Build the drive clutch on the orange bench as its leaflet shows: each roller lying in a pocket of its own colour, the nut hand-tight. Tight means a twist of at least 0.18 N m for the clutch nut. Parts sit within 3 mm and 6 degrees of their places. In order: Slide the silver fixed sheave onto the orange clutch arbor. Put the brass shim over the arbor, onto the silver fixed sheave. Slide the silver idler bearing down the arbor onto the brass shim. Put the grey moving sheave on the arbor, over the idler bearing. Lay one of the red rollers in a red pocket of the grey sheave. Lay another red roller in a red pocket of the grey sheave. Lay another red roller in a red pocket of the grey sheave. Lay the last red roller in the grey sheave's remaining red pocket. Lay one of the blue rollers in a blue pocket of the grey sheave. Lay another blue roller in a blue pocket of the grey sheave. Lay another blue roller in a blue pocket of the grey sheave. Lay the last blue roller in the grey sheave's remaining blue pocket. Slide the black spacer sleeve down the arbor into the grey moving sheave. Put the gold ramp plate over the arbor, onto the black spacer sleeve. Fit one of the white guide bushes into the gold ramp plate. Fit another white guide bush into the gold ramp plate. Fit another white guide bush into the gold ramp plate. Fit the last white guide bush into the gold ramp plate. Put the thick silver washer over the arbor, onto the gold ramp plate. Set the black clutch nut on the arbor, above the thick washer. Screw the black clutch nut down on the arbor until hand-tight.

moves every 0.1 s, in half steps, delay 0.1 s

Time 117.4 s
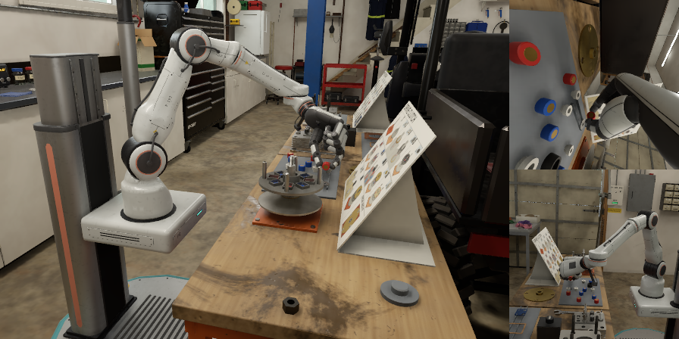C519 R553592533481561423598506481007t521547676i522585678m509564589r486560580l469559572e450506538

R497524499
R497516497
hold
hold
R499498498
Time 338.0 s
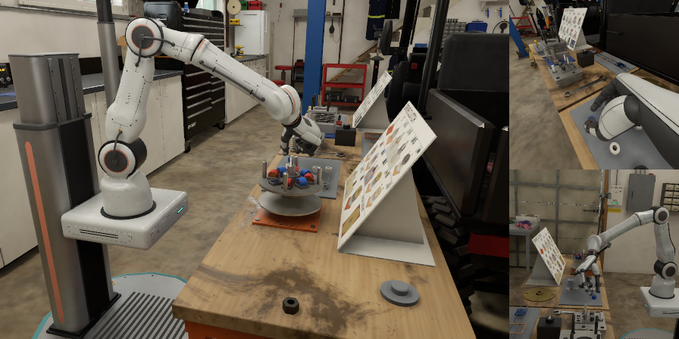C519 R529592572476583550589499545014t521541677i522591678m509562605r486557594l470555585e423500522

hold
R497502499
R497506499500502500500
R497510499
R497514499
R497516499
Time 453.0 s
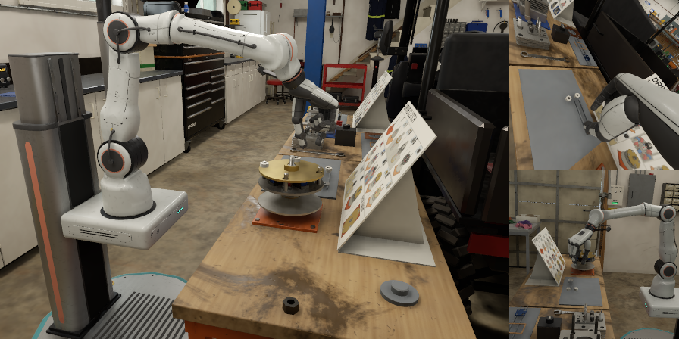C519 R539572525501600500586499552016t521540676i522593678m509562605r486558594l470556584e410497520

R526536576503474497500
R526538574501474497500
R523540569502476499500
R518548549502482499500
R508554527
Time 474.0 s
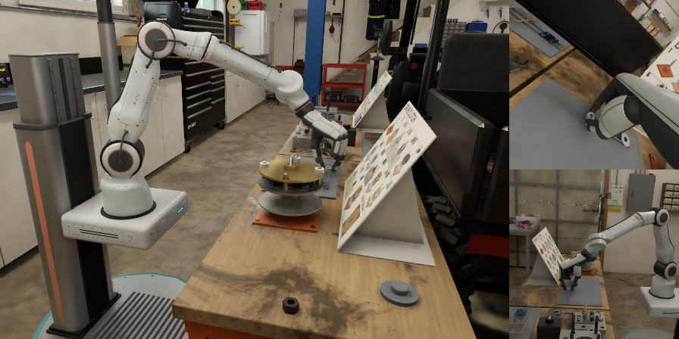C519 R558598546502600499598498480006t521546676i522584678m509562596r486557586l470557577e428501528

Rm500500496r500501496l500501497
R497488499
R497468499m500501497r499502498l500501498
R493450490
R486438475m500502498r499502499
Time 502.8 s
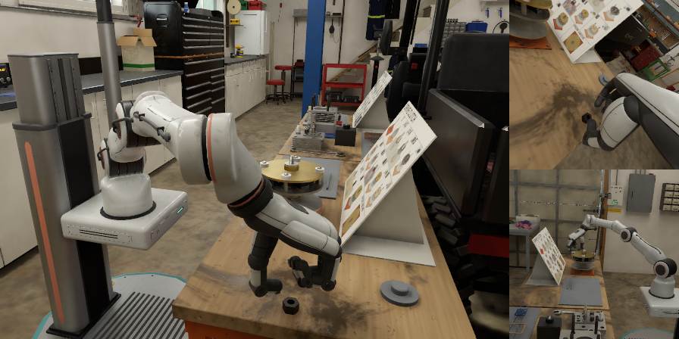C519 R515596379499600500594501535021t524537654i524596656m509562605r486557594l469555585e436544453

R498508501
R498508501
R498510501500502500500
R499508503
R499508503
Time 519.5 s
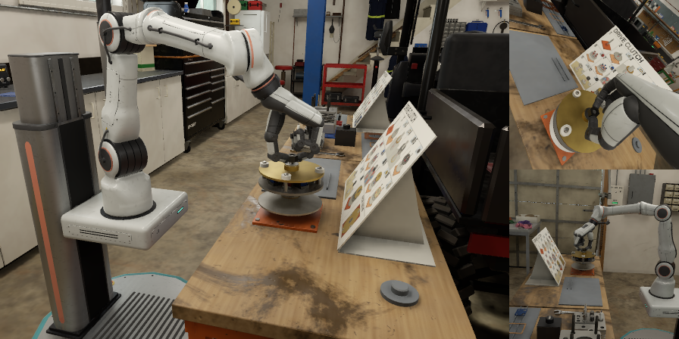C519 R521570466499600500594501535007t524546654i526586656m509563599r486559588l469558579e410497512

Rt501495499i500504499
Rt498496499i503503499
Rt492499500i508501500
Rt486504500i513497500
Rt485507500i513494500
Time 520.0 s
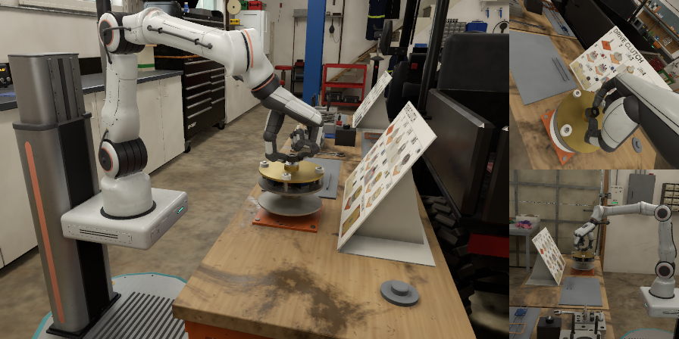C519 R520570467499600500594501535014t522541653i529590655m509563599r486559588l469558579e410497513

Rt491507500i508493500
Rt498507500i501493499
Rt504507499i496492498
Rt506507499i495492498
Rt505504499i495494498
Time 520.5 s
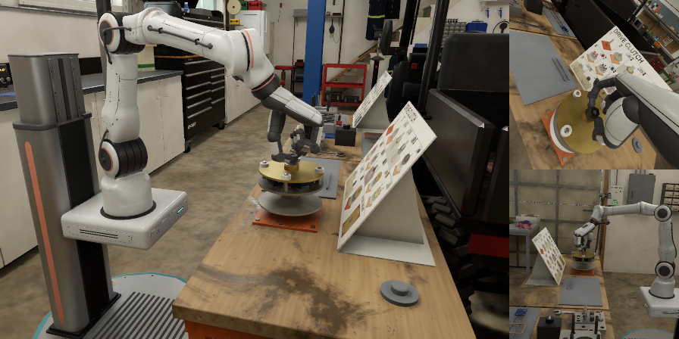C519 R521570467499600500594501535000t509551653i541582656m509563599r486559588l469558579e410497513

Rt505503499i495495498
Rt506502498i494496497
Rt508502498i494496497
R497500499t509502498i494496497
Rt509503498i493496497
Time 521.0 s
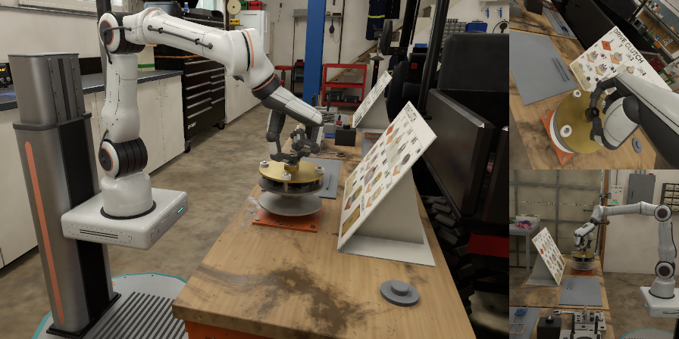C519 R521570467499600500594501535004t515549654i535584657m509563599r486559588l469558579e410497513

Rt509503498i493495497
Rt508504498i494495497
Rt506505498
Rt503498499i499501499
Rt501495500i500504500
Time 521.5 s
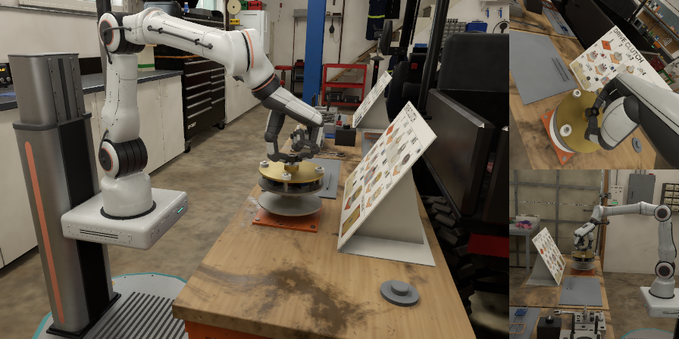C519 R521570466499600500594501535008t524546654i525586656m509563599r486559588l469558579e410497512

Rt500495500i501504500
Rt494498500i505502500
Rt488502500i511498500
Rt485506500i514494500
Rt488507500i510493500
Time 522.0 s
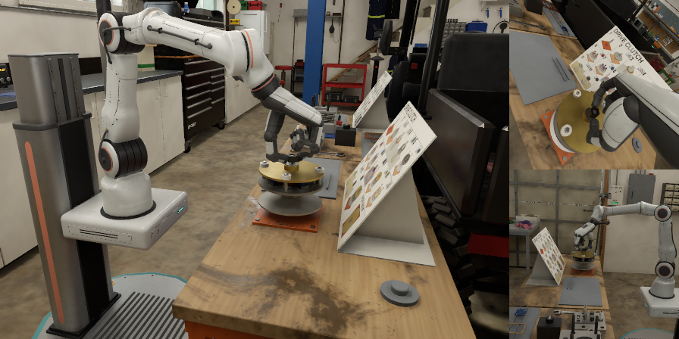C519 R520570467499600500594501535012t516543654i534589656m509563599r486559588l469558579e410497513

Rt495507500i503494499
Rt502507499i498493498
Rt506508498i496492497
Rt506505499i496493498
Rt505503499i495495498
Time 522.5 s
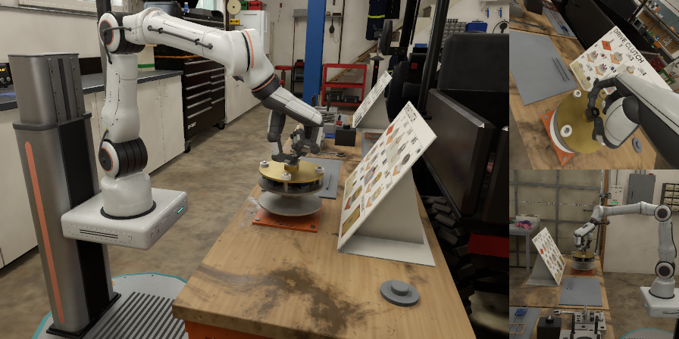C519 R521570467499600500594501535000t510552654i541582656m509563599r486559588l469558579e410497513

Rt506502499i494495497
Rt507502499i494496497
Rt508502498i493496497
Rt509502498i493496497
Rt509503498i493495497
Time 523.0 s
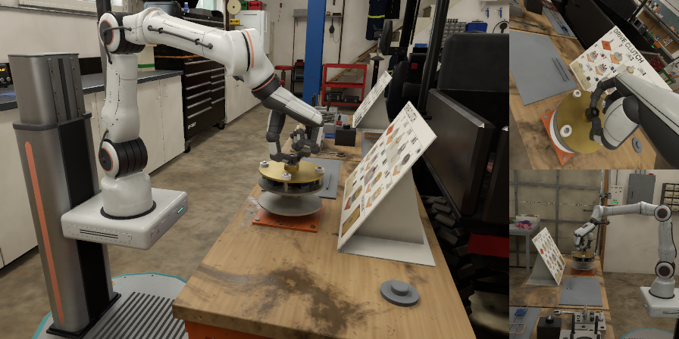C519 R521570467499600500594501535004t516548654i534585657m509563599r486559588l469558579e410497513

Rt508504498i494495497
Rt508505498
Rt504499499i498500499
Rt502496499i499503499
Rt501495499i500504499
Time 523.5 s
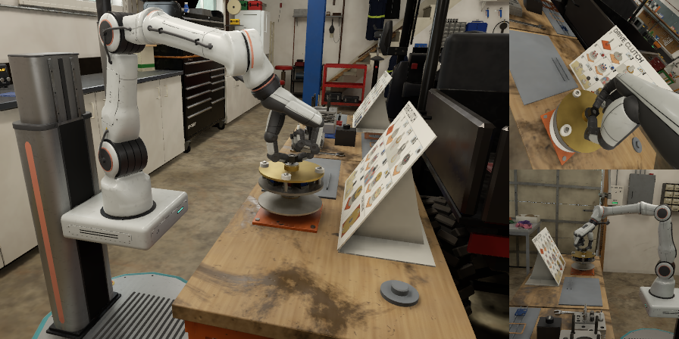C519 R521570466499600500594501535009t525545654i526587657m509563599r486559588l469558579e410497512

Rt497497500i503503499
Rt490500500i509500500
Rt485504500i513496500
Rt486507500i512493500
Rt492507500i506493500
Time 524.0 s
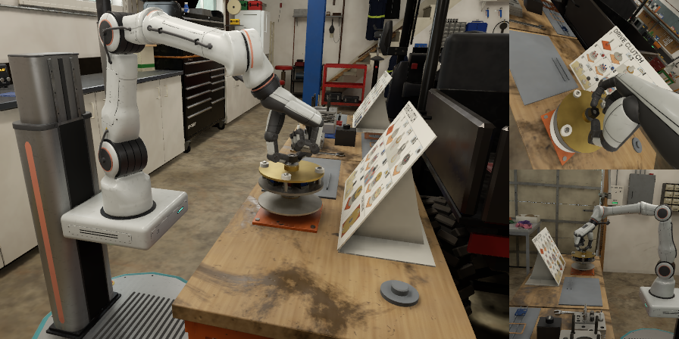C519 R520570467499600500594501535010t513544654i537588656m509563599r486559588l469558579e410497513

Rt499507500i500493499
Rt505508499i496492498
Rt506507499i495492498
Rt506504499i496494498
Ri495495497
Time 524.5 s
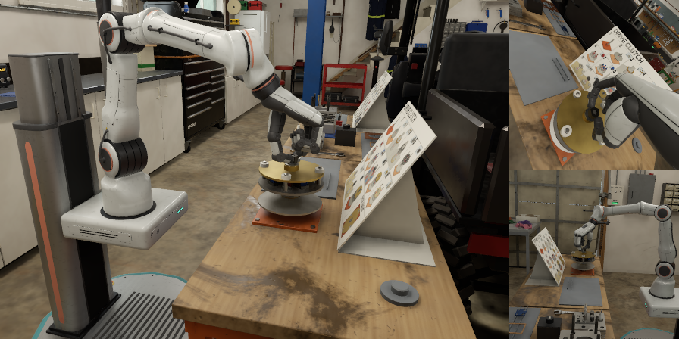C519 R521570467499600500594501535000t510552654i540582657m509563599r486559588l469558579e410497513

Rt507502498i494496497
Rt508502498i493496497
R497500499t509502498i493496497
Rt509503498i493496497
Rt509504498i494495497
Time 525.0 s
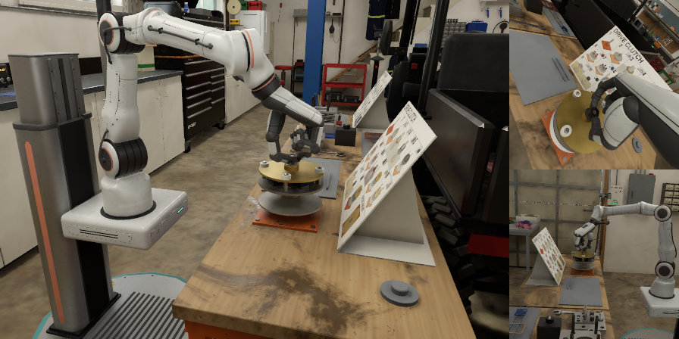C519 R521570467499600500594501535005t517548654i533585657m509563599r486559588l469558579e410497513

Rt508504498i495494497
Ri497494497
Rt502497499i498501499
Rt501495499i500504499
Rt499495499i502504499
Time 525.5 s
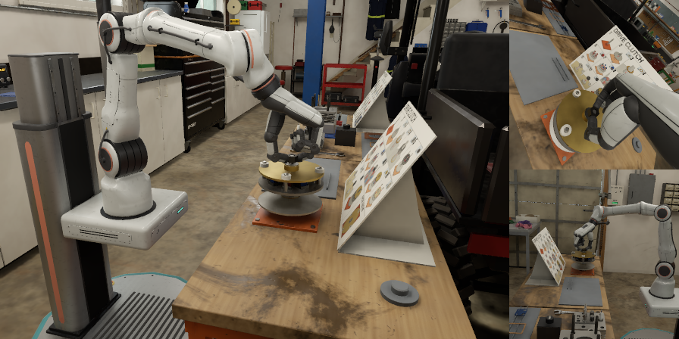C519 R521570466499600500594501535009t525545654i525587656m509563599r486559588l469558579e410497512

Rt493498500i507501500
Rt487503500i512497500
Rt485507500i514494500
Rt490507500i509494500
Rt497507500i502494499
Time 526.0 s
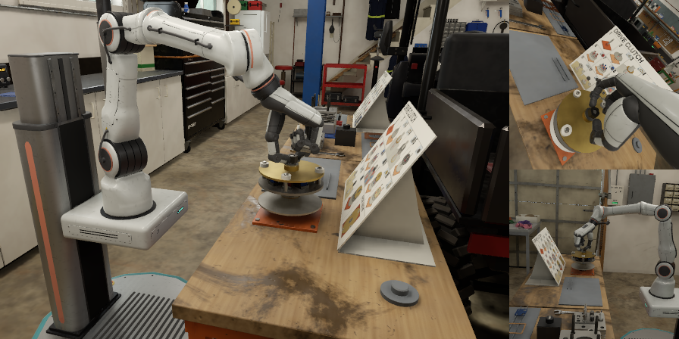C519 R520570467499600500594501535007t510546654i540586656m509563599r486559588l469558579e410497513

Rt503507499i497493498
Rt506508499i495492498
Rt505504499
Rt505503499i495495498
Rt506502498i494495497
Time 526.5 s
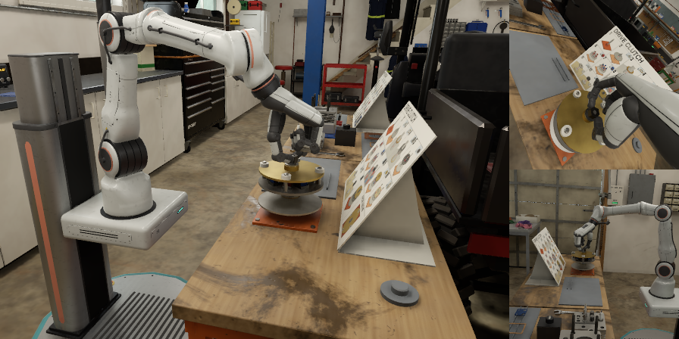C519 R521570467499600500594501535000t511551654i540582656m509563599r486559588l469558579e410497513

Rt507502498i493496497
Rt509502498i493496497
Rt509503498i493496497
Rt509503498i494495497
Rt508504498i494495497
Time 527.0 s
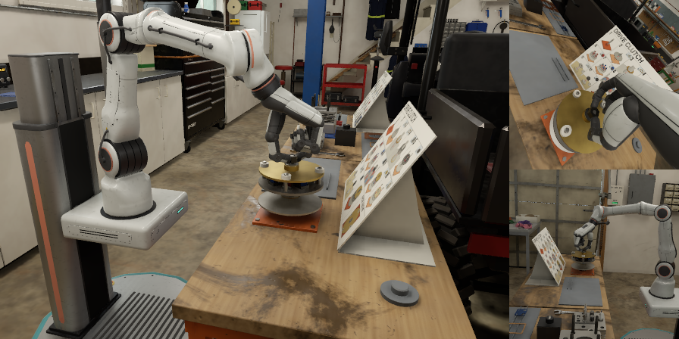C519 R521570467499600500594501535006t519547654i531586657m509563599r486559588l469558579e410497512

Rt507505498
Rt503499500i498500499
Rt502496499i500503499
Rt500495499i501504499
Rt495497500i504502500
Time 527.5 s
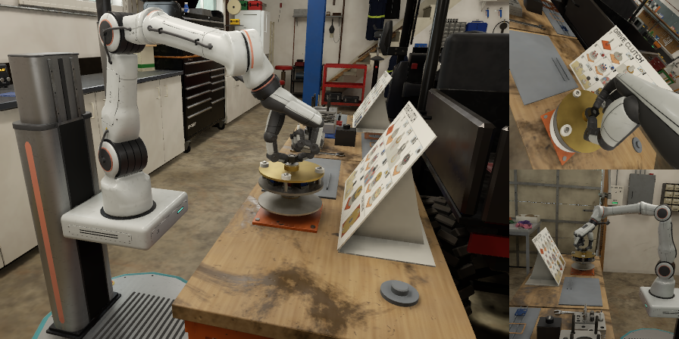C519 R521570466499600500594501535011t525543654i526588656m509563599r486559588l469558579e410497512

Rt489501500i510499500
Rt485505500i514495500
Rt487507500i511494500
Rt494507500i505494500
Rt501507500i499493499
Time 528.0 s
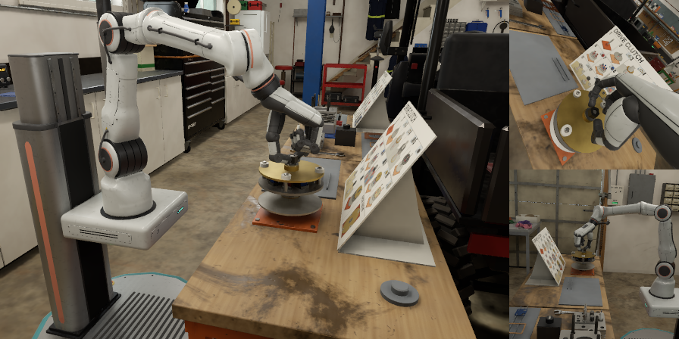C519 R520570467499600500594501535006t508547654i541585656m509563599r486559588l469558579e410497513

Rt505508499i495492498
Rt506505499
hold
Rt506503499i495495497
R497500499t507502498i494496497
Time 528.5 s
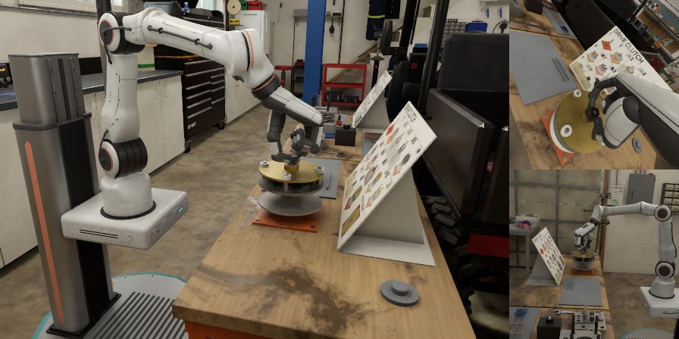C519 R521570467499600500594501535000t511551654i539582657m509563599r486559588l469558579e410497513

Rt508502498i493496497
Rt509502498i493496497
Rt509503498i493495497
Rt509504498i494495497
Rt507504498i495494497
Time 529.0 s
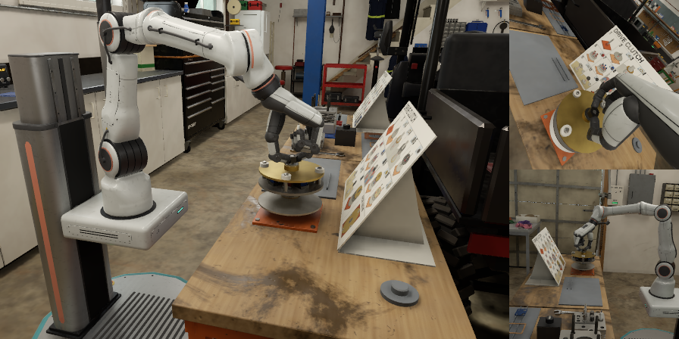C519 R521570466499600500594501535007t520547654i529586657m509563599r486559588l469558579e410497512

Rt504499499i497499499
Rt502497499i499502499
Rt501495499i501504499
Rt498496500i503503499
Rt492499500i508501500
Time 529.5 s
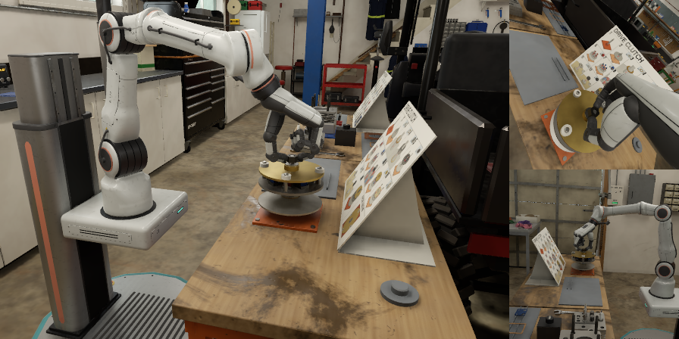C519 R520570466499600500594501535011t525543654i525589656m509563599r486559588l469558579e410497512

Rt486504500i513497500
Rt485507500i513494500
Rt490507500i507493500
Rt498507500i501493499
Rt504508499i496492498
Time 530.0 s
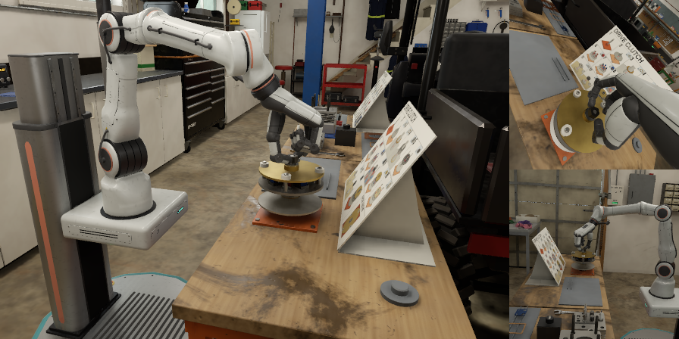C519 R520570467499600500594501535004t508548654i541584656m509563599r486559588l469558579e410497513

Rt506508499i495492498
Rt505504499i495494498
Rt506503499
Rt507502498i495495497
Rt508502498i494496497
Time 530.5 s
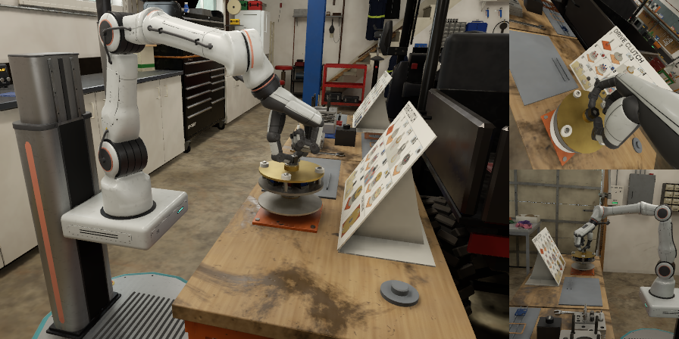C519 R521570467499600500594501535001t512551654i539582657m509563599r486559588l469558579e410497513

Rt509502498i493496497
Rt509502498i492496497
Rt509503498i493495497
Rt508504498i494495497
Rt506505498
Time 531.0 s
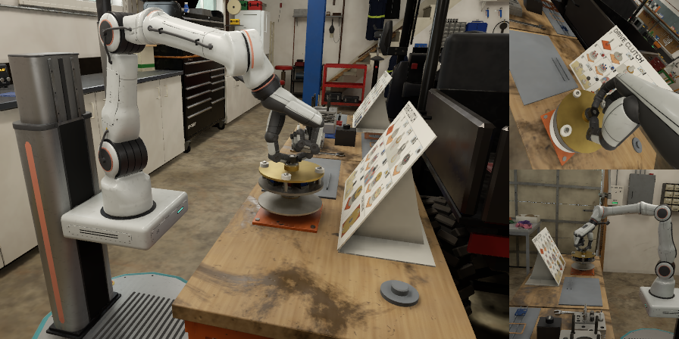C519 R521570466499600500594501535007t521546654i529586657m509563599r486559588l469558579e410497512

Rt502498499i498501499
Rt501495499i500504499
Rt499495499i501504499
Rt495498500i506502500
Rt488502500i511498500
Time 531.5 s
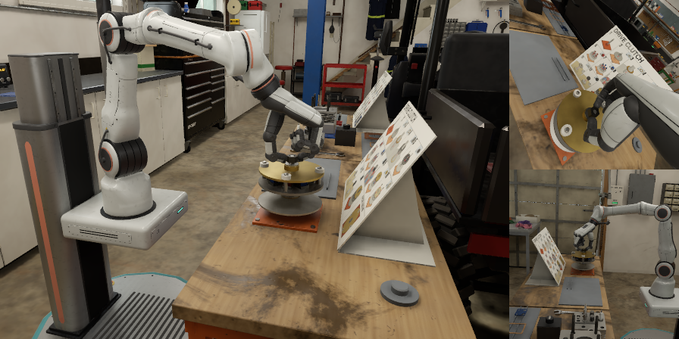C519 R520570467499600500594501535014t524541653i526590656m509563599r486559588l469558579e410497513

Rt485506500i514494500
Rt488507500i510493500
Rt496507500i504494499
Rt502507499i498493498
Rt505508499i495492498
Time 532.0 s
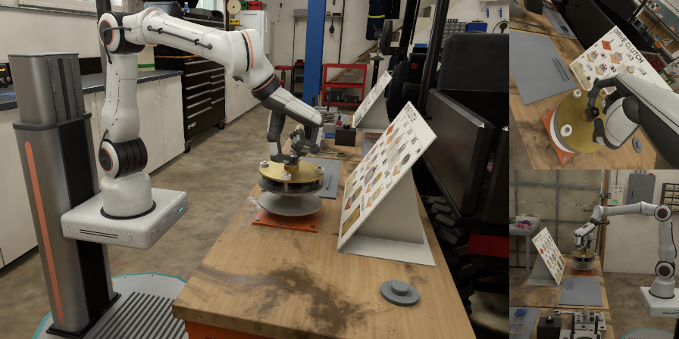C519 R520570467499600500594501535004t508548654i542584656m509563599r486559588l469558579e410497513

Rt506505499
Ri495495498
Rt506502499i495495497
Rt507502499i494496497
Rt508502498i494496497
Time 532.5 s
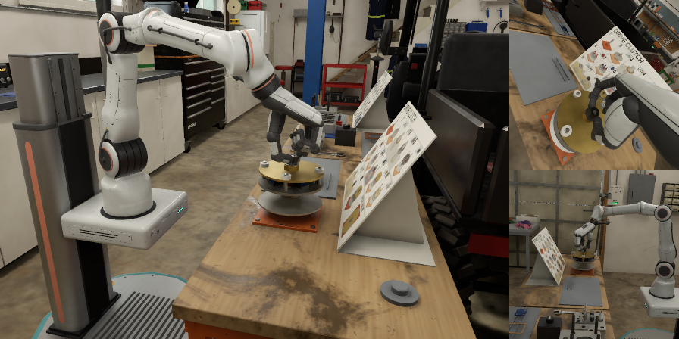C519 R521570467499600500594501535001t512550654i538583657m509563599r486559588l469558579e410497513

Rt508502498i493496497
Rt508503498i493496497
Rt508504498i494495497
Rt507504498
Rt503499500i498500499
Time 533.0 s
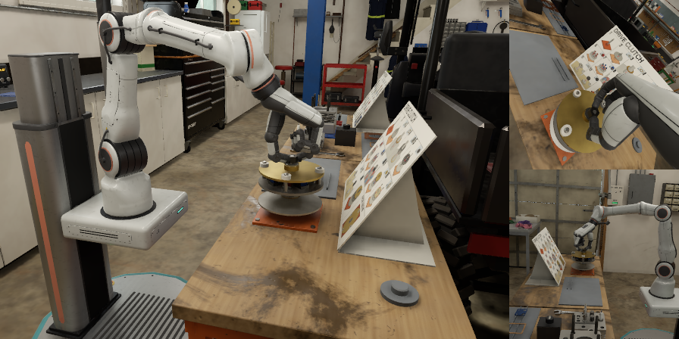C519 R521570466499600500594501535007t522547654i528586657m509563599r486559588l469558579e410497512

Rt501496499i500503499
Rt500495499i500504499
Rt497497500i504502500
Rt491500500i508499500
Rt487504500i512496500
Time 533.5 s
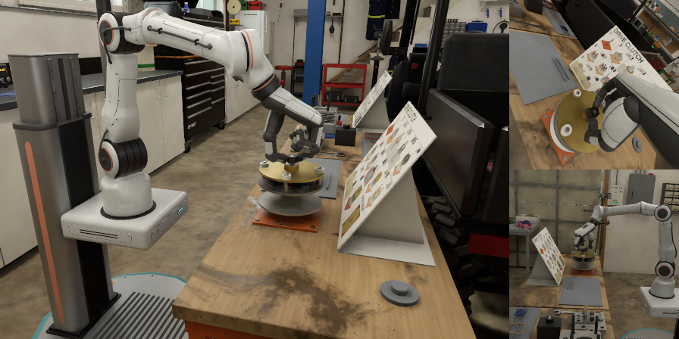C519 R520570467499600500594501535014t522542654i529590656m509563599r486559588l469558579e410497513

Rt487507500i511494500
Rt493507500i505494500
Rt500507500i500493499
R498500501t505507499i496492498
Rt506507498i495492497
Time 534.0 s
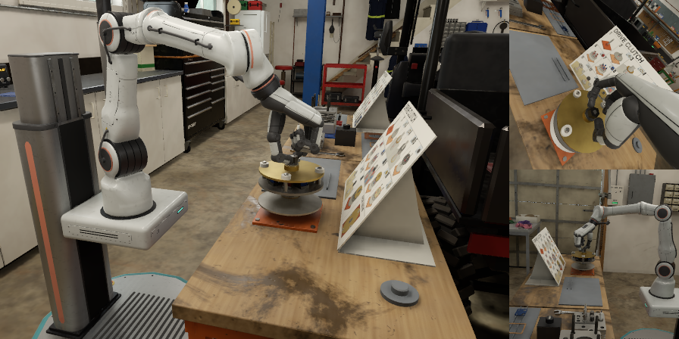C519 R521570467499600500594501535001t509551654i541583656m509563599r486559588l469558579e410497513

Rt505504499
Ri496494497
Rt505503499
Ri496494498
Rt505503498i495495497
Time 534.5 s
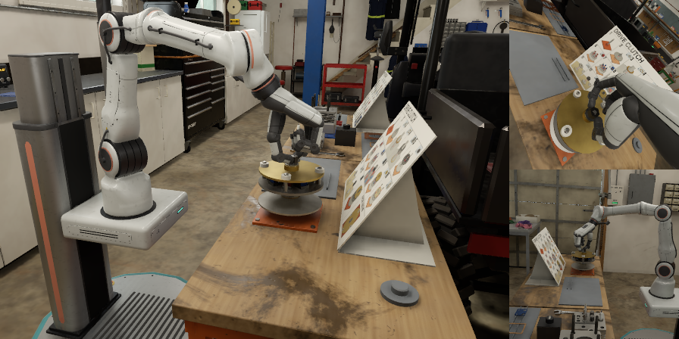C519 R521570467499600500594501535000t511551654i540582656m509563599r486559588l469558579e410497513

Rt505503498
R497500499t506504499
Rt505504499
hold
Rt501503499i498496498
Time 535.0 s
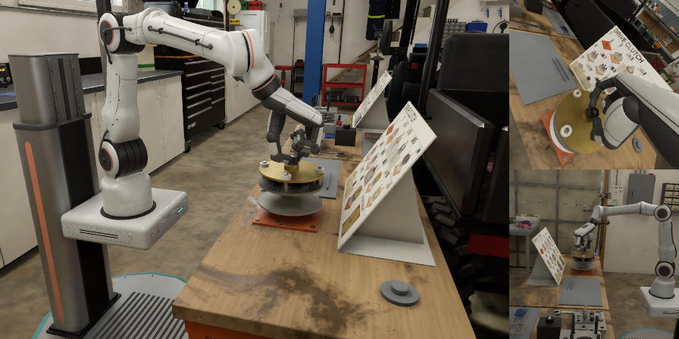C519 R521570467499600500594501535003t513549654i538584657m509563599r486559588l469558579e410497512

Rt499499499i501500499
Rt497497499i502502499
Rt499496500i500503499
Rt504494500i495504499
Rt510494500i490504500
Rt513496500i489503500
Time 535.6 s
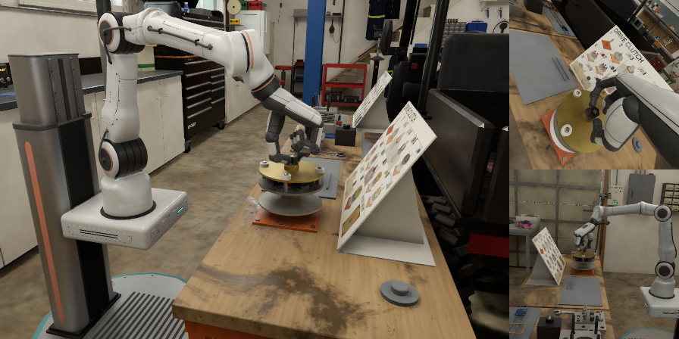C519 R520570467499600500594501535009t512545654i537588656m509563599r486559588l469558579e410497513

Rt499501500i501500500
Rt500501501i498501501m500499504r500499502l500499501
Rt503500501i496502501m500499507r500497505l501498504
Rr500498505
Rt504506500i497495500l501499504
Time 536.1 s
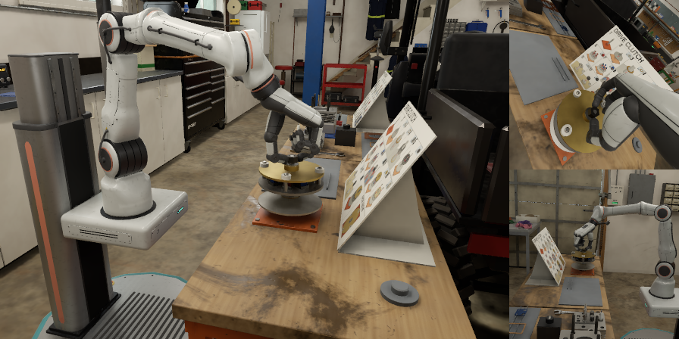C519 R520570467499600500594501535013t521542655i528591656m509562603r486558590l470557581e410497513

Rt500506500i499495500
Rt500505500i500495500
Rt500498500i500499500
Rt500501499i500497499m500500499r500500499l500500499
Rt501503498i501495498m500499495r500500496l500500496
Ri501496498l501500496
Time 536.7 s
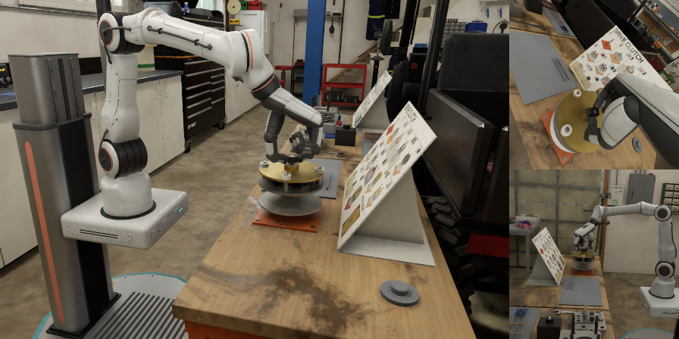C519 R520570467499600500594501535009t524544655i525588657m509562605r486557594l470556584e410497513

Rt500505498i501495498m500500495r500500496l501501496
Rm500500495r500500496l501501496
Rr500500496
Rm500500496r500501496l500501497
Rm500500496r500501496l500501497
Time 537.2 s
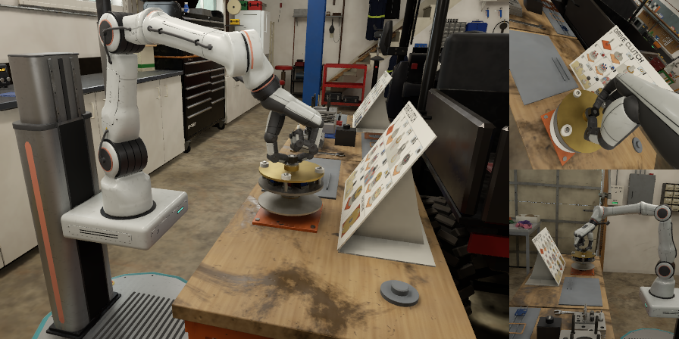C519 R521570467499600500594501535007t524545654i525586656m509561597r486557587l471557578e410497512

hold
Rm500500496r499501496l500501497
hold
Rm500501497r499502498l500501498
hold
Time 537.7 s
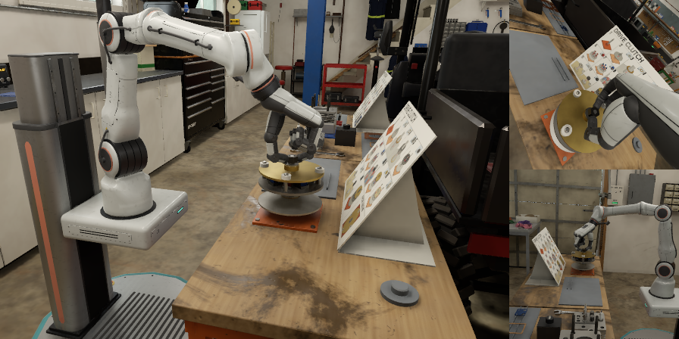C519 R521570467499600500594501535008t524545654i525586656m509562591r486558581l469559573e410497513

Rm500502498r500502499l500501499
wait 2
Rt500502499i500499499m500499502r500499502l500499502
Rt500496500i500504500m500499504r500499503l501499503
Rt498495500i502505500m500499505r500499504l501499503
Rt493497500i507502500m500500504r500499503l501499503
Rt487502500i512498500m500500503r500499503
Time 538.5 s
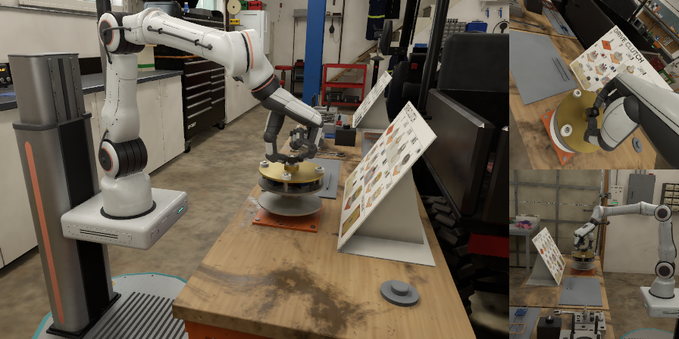C519 R521570467499600500594501535014t523541654i526590656m509562593r486559584l469559575e410497513

Rt485507500i514494500m500500503l500500502
Rt489508500i509493500r500500502
Rt497507499i503493499m500500502r500500502l500500502
Rt503507499i497493498
Rt506507499i495492498m500500501
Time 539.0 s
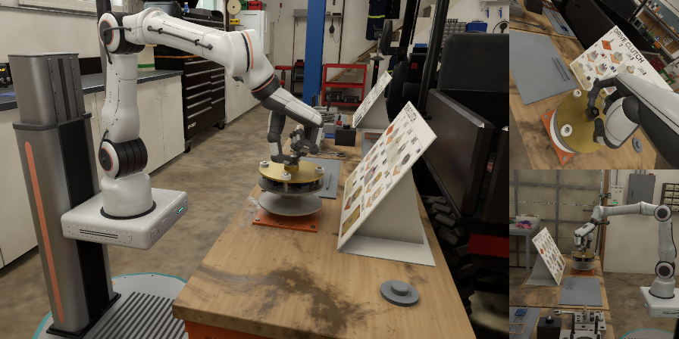C519 R521570467499600500594501535001t508550654i541582656m509562597r486558587l469558579e410497512

Rt505504500i495494499m500500501r500500501
Rt505502499i496496498
Rt506502499i495497498m500500501
Rt507501498i494497497r500500501l501500501
Rt508501498i493497497
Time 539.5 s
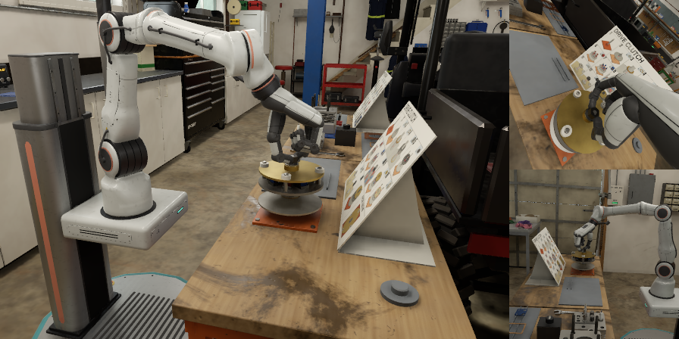C519 R521570467499600500594501535001t512551655i537583657m509562598r486558588l469558579e410497513

Rt509501498i493497497
Rt509503498i494496497
Rt509504498i495496497m500500501
hold
Rt503498500i497501500
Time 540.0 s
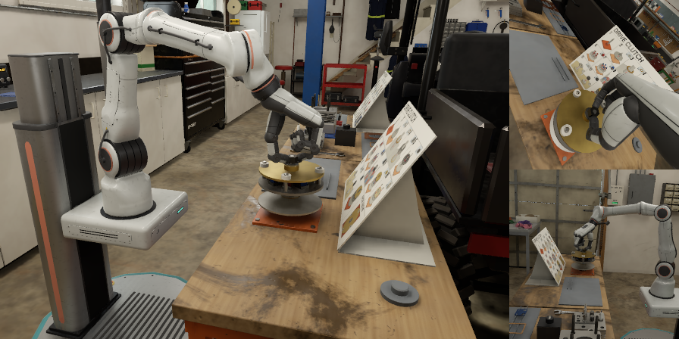C519 R521570466499600500594501535007t521546654i528586657m509562599r486558589l470558580e410497512

Rt501495500i499504500
Rt500495500i500504500
Rt496497500i505503500
Rt489501500i510499500
Rt485505500i514495500
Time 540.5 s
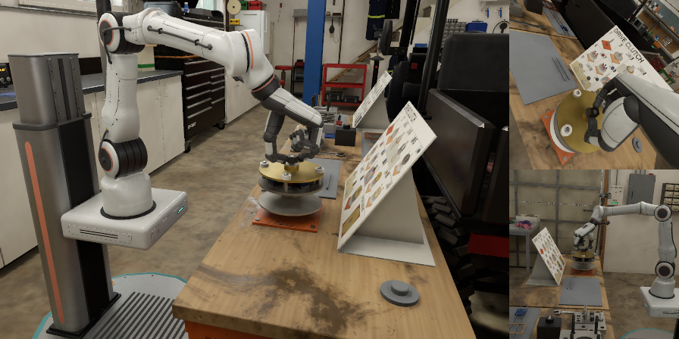C519 R520570467499600500594501535014t521541655i528591657m509562599r486558589l470558580e410497512

Rt487507500i512493500
Rt494507500i505493500
Rt501508499i499493498
Rt505508499i495492498
Rt506506499
